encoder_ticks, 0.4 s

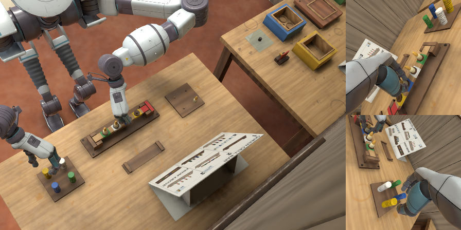R joints 131 77 -82 129 75 -62 10, 660 -293 133, 26 -18 -95, 74 66 7, 47, tips 21 24 153, 29 91 155, 6 92 154. L joints 143 46 -100 137 57 -82 67, 618 87 83, 15 25 -96, -92 38 -5, 9, tips 21 -41 153, 30 -71 154, 5 -70 154. Torso joints 280. Base. Camera 1194 -291 1449, -31 36 -88, 57 81 14
3540,2925,1118,3518,2896,1343,2162,47,21,24,153,29,91,155,6,92,154,3677,2575,905,3604,2692,1112,2810,9,21,-41,153,30,-71,154,5,-70,154,280,0,0,2048

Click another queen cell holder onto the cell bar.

3540,2925,1118,3518,2896,1343,2162,47,21,24,153,29,92,154,6,92,154,3681,2576,911,3603,2702,1111,2805,18,21,-35,153,30,-77,154,6,-76,154,280,0,0,2048
